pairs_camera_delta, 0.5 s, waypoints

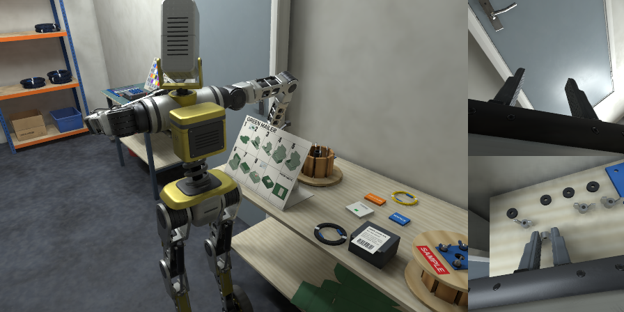R 313 -58 1834, 62 38 68, 59 35 -73, 17. L -218 -345 1597, 44 -42 79, -75 -66 7, 62. Base. Camera 1620, -2 -89 -46

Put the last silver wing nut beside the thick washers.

R: position x=+0 y=+2 z=+1 | base forward=+0 left=+0 turn_left=+0.0
